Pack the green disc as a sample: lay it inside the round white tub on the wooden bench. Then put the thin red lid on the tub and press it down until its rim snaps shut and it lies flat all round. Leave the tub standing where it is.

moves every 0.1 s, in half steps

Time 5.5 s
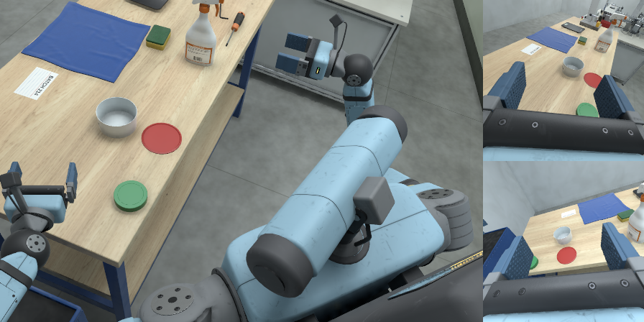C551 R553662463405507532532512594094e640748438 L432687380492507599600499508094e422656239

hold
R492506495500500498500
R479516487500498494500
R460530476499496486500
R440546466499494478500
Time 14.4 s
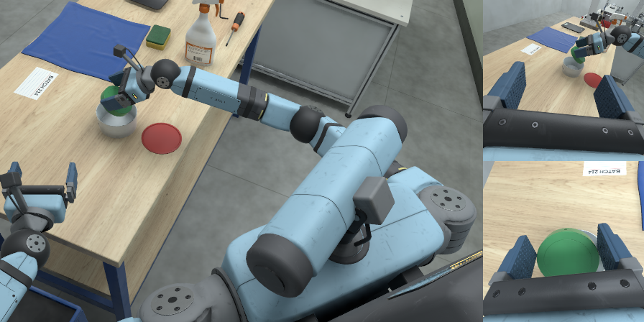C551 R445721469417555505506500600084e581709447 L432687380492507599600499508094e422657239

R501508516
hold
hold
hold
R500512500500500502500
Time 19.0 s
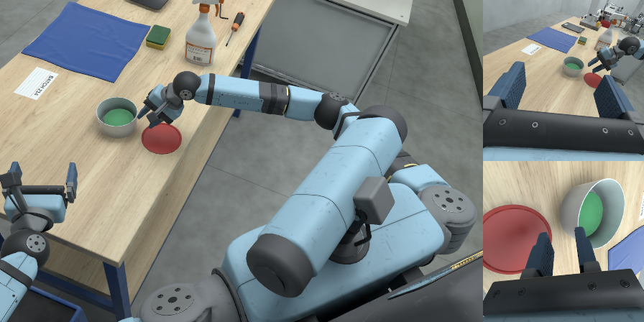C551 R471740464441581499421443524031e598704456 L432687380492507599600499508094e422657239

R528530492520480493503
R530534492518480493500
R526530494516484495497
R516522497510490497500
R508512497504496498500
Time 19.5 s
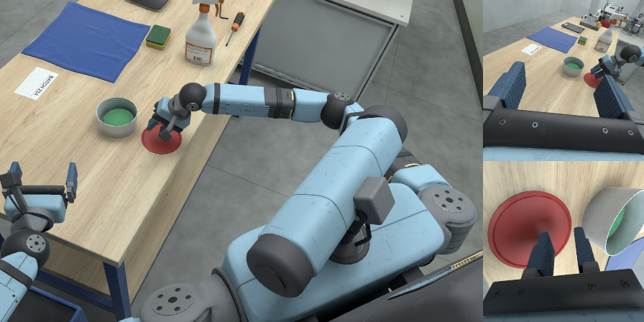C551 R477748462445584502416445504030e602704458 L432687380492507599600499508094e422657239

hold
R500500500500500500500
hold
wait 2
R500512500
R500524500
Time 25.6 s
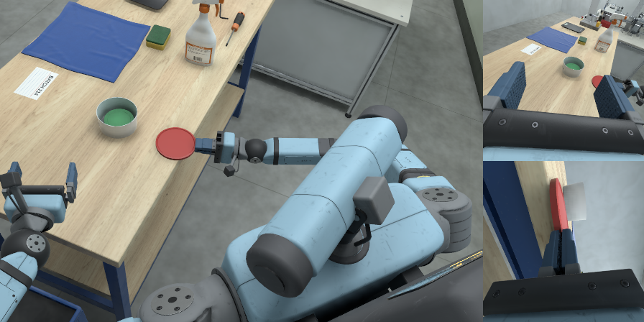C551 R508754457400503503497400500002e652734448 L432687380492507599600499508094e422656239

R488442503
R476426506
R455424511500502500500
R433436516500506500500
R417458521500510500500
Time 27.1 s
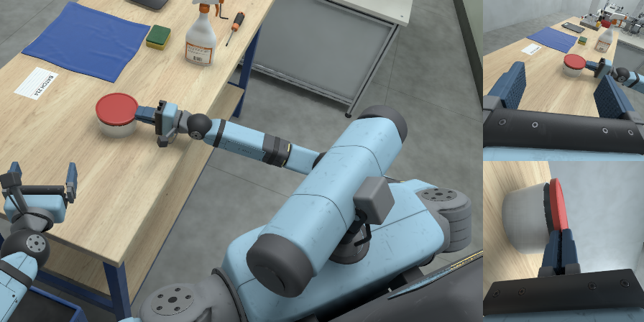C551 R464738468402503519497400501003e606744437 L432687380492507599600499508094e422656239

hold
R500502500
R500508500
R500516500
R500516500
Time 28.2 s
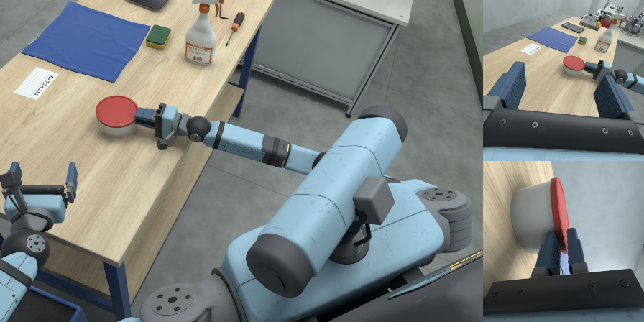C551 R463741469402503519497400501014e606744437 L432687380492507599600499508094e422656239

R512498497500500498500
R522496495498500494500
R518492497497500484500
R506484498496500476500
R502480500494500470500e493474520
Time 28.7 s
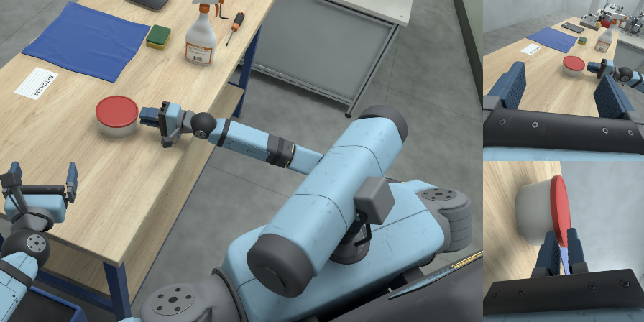C551 R467740468403514519486401503014e609745437 L432687380492507599600499508094e422656239

R500480498494500468500e490462529
R498482500494500466500e484460527
R496484500494498466495e476456526
R490486503494498466500
R484490503494500466497
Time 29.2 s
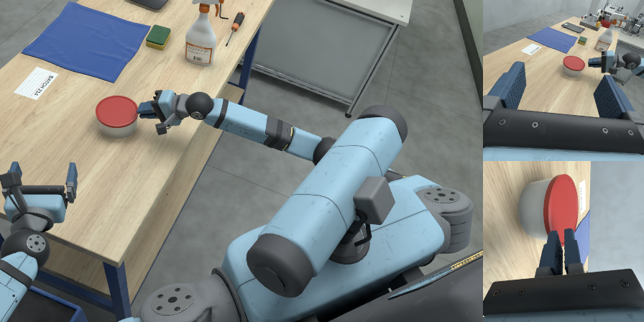C551 R466735468412545516456411508007e603734444 L432687380492507599600499508094e422656239

R476496504494500466497
R470500506494500468500
R464502508496500468500
R462504506496500466500
R462504506494500466500
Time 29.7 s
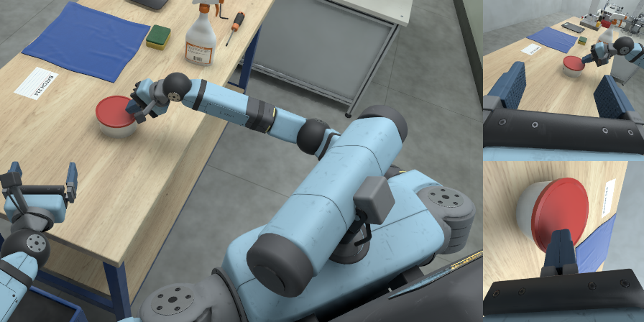C551 R457735470431571513430429513000e586718446 L432687380492507599600499508094e422656239

R462504506494500468500
R464502506494500468500
R468502506494500470500
R474502504497500478500
R484500501499502486500
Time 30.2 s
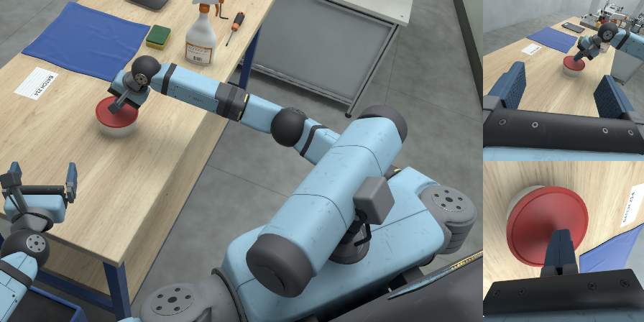C551 R448736471453588508414452516000e565703437 L432687380492507599600499508094e422656239

hold
R500500502500500498500
hold
hold
R498510500
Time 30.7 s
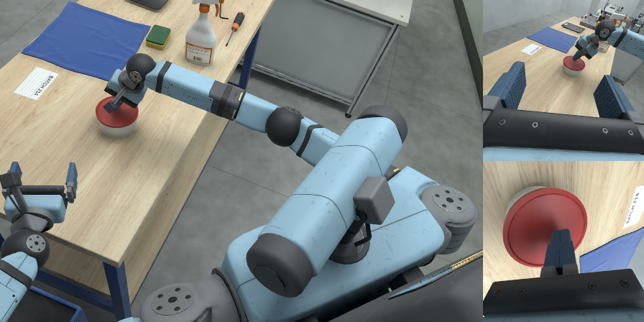C551 R447736471455589508412455517000e562700435 L432687380492507599600499508094e422656239

R498522500
R500524500
R500520500
R498520500
R498524500
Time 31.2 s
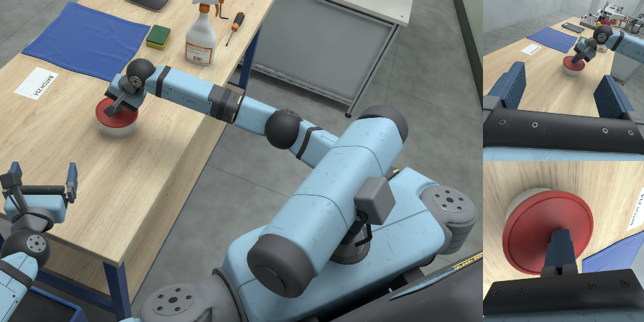C551 R447740472455589509413454516000e562702434 L433687380492507599600499508094e422656239

R498530500
R496534502
R496534502
R496530502
R496522502
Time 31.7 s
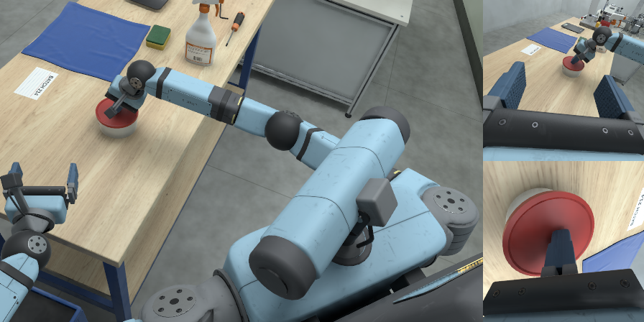C551 R447741471455589509413454516000e562702434 L433687380492507599600499508094e422656239

R498512502
R498498502
R500486500
R500478500
R502474500
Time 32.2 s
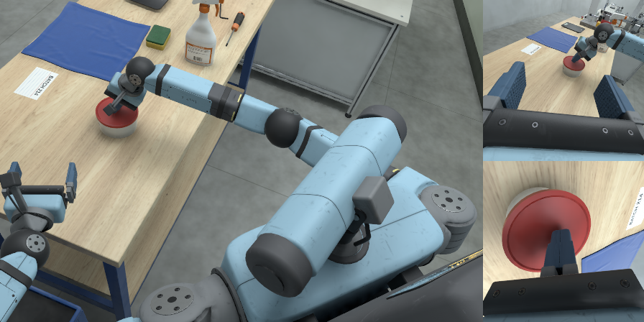C551 R447738472456589508412455517000e562701435 L432687381492507599600499508094e422656239

R500484500
R500496500
hold
hold
R500486500
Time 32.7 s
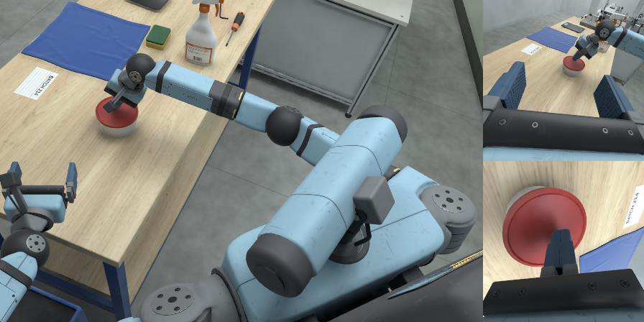C551 R447736472455589508412455517000e562700435 L432687380492507599600499508094e422656239

R502470500500500500540
R518450503500500500540e519494521
R536438506500500500540
R555436511500500500540
R561444512500500500540
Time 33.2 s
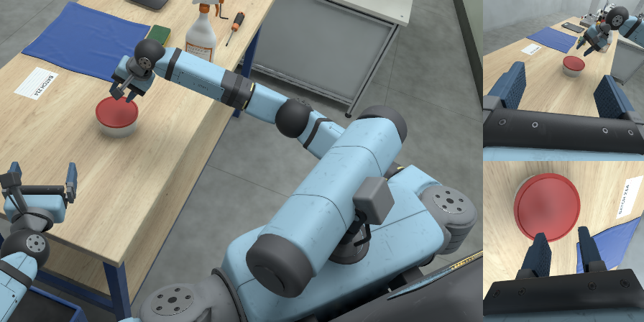C551 R455722473455589509413454517047e570698443 L432687380492507599600499508094e422657239

R547460509500500500540
R528476504500500500526
R512490501
R504498502
hold
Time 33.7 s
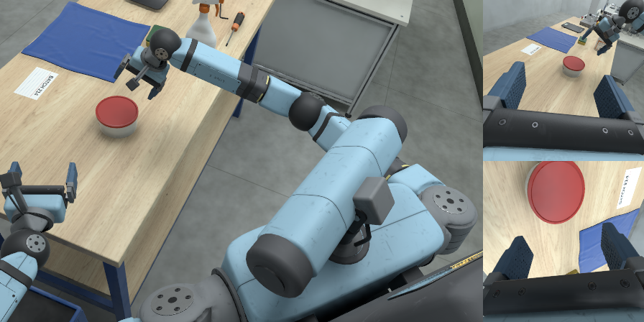C551 R462716474455589509413454517094e578698448 L432687380492507599600499508094e422657239

R500500500
hold
hold
hold
hold
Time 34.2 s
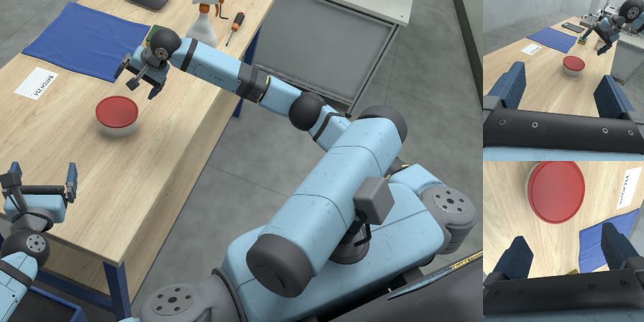C551 R462716474455589509413454517094e578698448 L432687380492507599600499508094e422657239

hold
hold
hold
hold
hold
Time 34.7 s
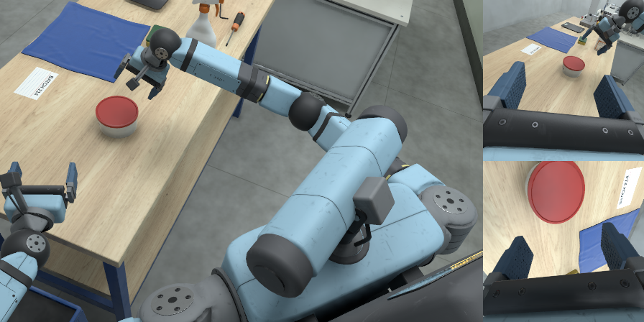C551 R462716474455589509413454517094e578698448 L432687380492507599600499508094e422657239

done
